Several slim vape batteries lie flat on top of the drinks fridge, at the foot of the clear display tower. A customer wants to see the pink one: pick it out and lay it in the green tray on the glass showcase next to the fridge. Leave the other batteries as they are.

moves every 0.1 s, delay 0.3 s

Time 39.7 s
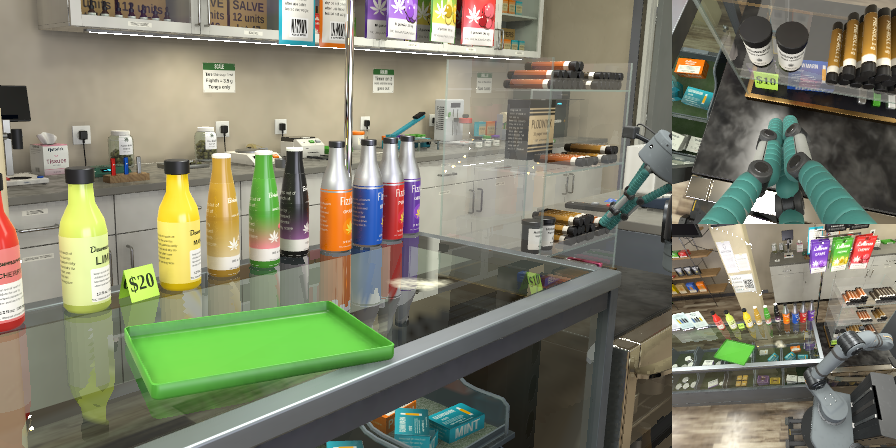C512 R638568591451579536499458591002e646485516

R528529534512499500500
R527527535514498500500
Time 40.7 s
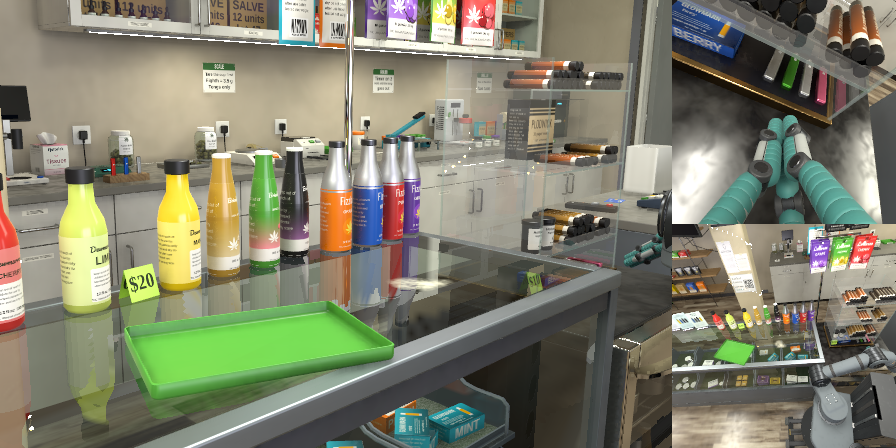C512 R666595625446556563490422561002e674517542

R509501520517495498500
R507500517515496499500
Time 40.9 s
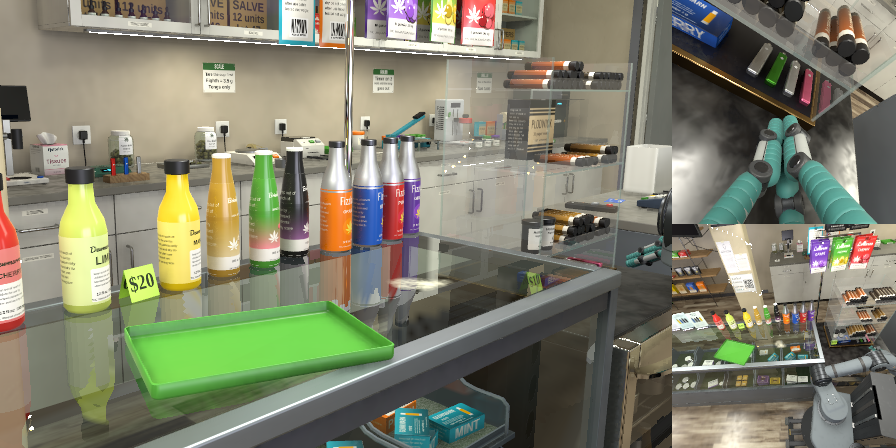C512 R670597630444548567487415550002e678525544

R505499512511496499500
R503499507507498499500
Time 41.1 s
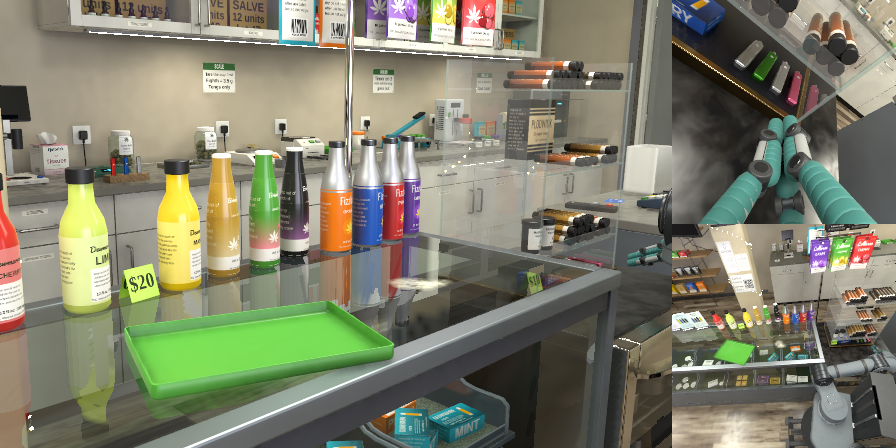C512 R672597635441540570483409538002e681532547

R501499503
R499499501501500500500
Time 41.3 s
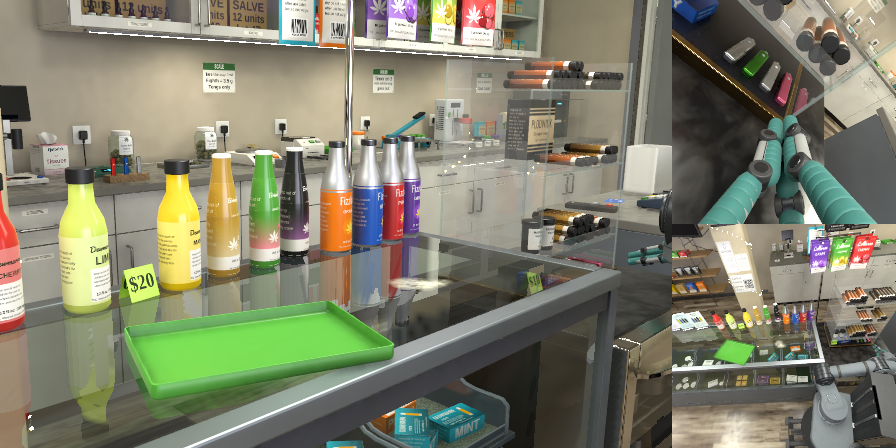C512 R674598638439534572481406528002e684539549

hold
R500500500
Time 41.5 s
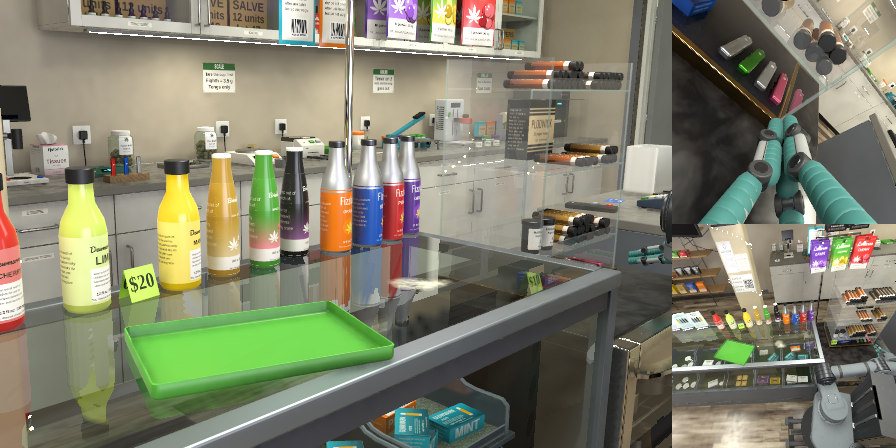C512 R675597639439531573480405524002e685542550

R499501501500500501500
R493502504499500505500
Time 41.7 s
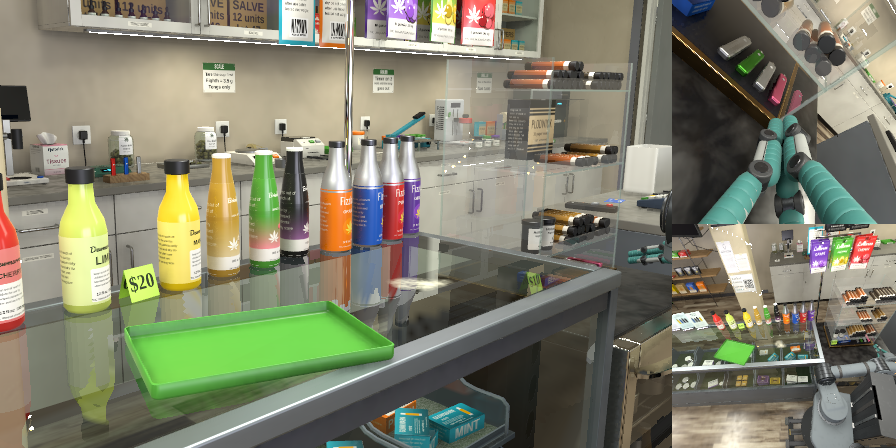C512 R674597639439531573480405524002e685542550

R485503509499500509500
R476504516499501512500
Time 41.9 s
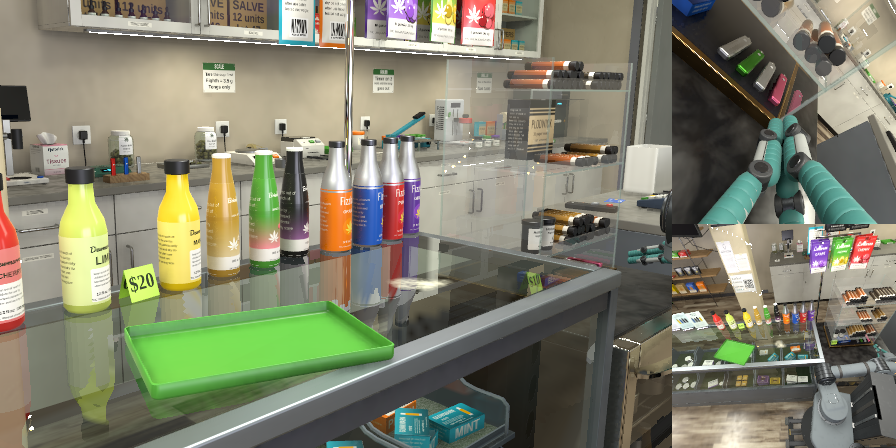C512 R674597639439531573480405524002e685542550

R469504522499501513500
R467503526499501509500
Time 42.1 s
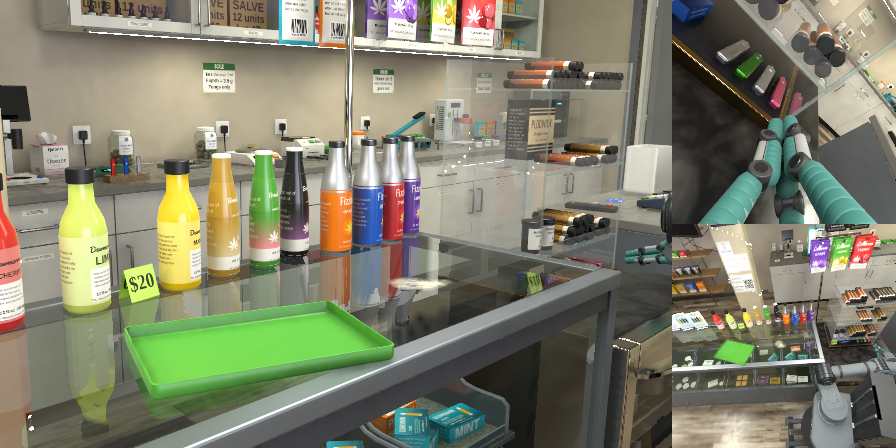C512 R672598641437528572485404524002e685543551

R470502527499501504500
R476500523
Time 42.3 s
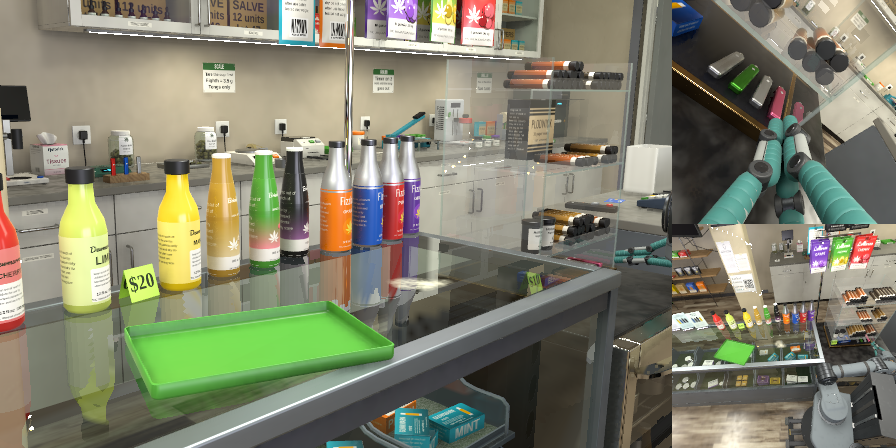C512 R666598645435523572494403525002e684546554

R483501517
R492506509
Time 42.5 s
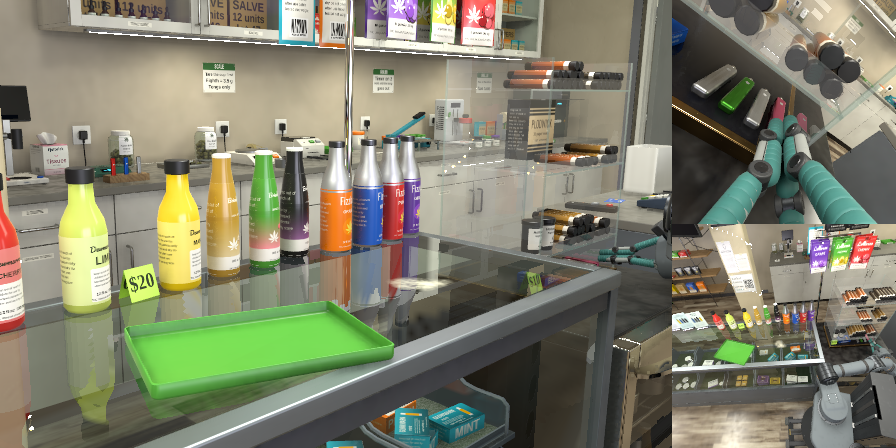C512 R659599651433519572500403526002e681550558

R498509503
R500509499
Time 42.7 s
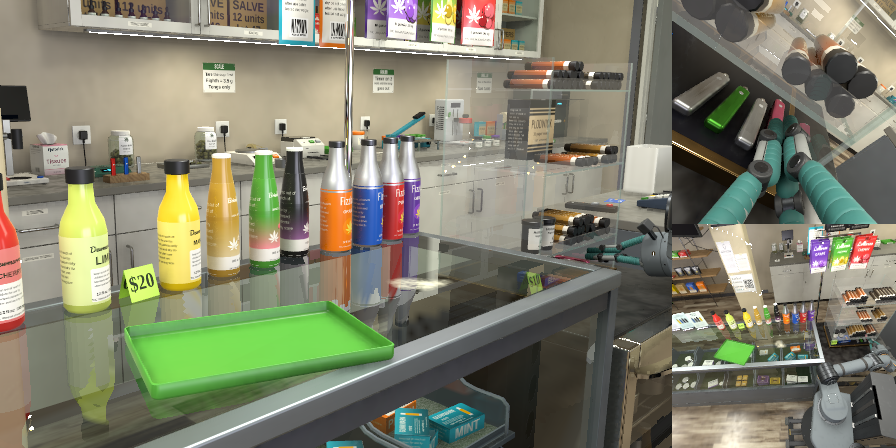C512 R654599655433519572500403526002e677551561

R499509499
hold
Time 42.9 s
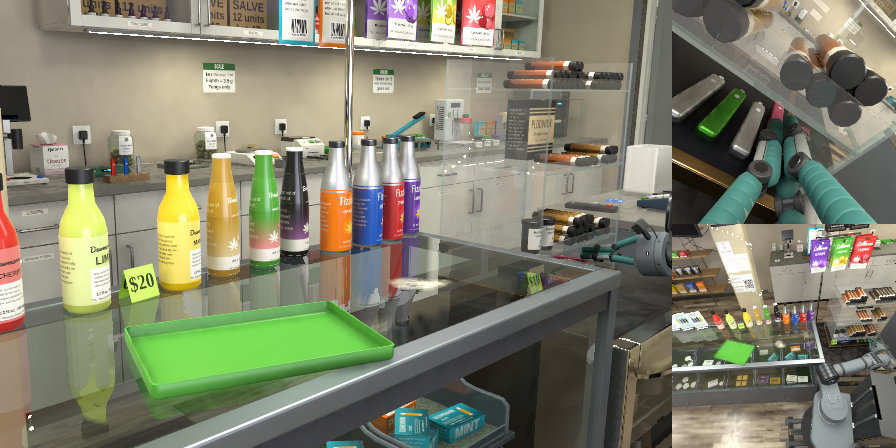C512 R653599657434518573501403525002e676552563

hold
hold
